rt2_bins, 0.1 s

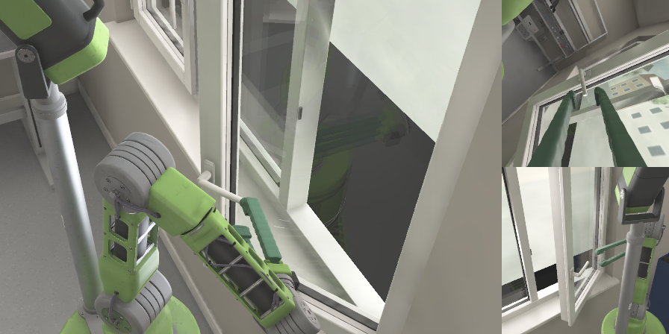R 338 -2 1491, 22 95 -21, 36 13 93, 51. Camera -128 -816 2595, 35 61 -71, 88 -47 3

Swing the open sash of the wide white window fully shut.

0 128 132 128 127 124 132 162
